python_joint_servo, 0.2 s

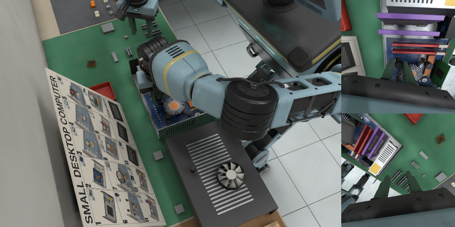R joints 149 64 -101 127 108 -93 18, 401 -278 956, -1 0 -100, 70 -71 -1, 43. L joints 139 -3 -108 87 108 -72 156, 452 -86 856, 0 0 -100, -94 33 0, 23. Torso joints 330. Base. Camera 668 400 1641, -24 -45 -86, -87 50 -2
right.servo_j([2.606, 1.108, -1.769, 2.210, 1.879, -1.630, 0.309])
right.gripper.move(0.043)
left.servo_j([2.422, -0.053, -1.891, 1.526, 1.888, -1.263, 2.716])
left.gripper.move(0.023)
torso.move(0.330)
base.move(0.000, 0.000, 0.000)

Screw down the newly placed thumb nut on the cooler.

left.servo_j([2.422, -0.051, -1.890, 1.528, 1.886, -1.262, 2.712])
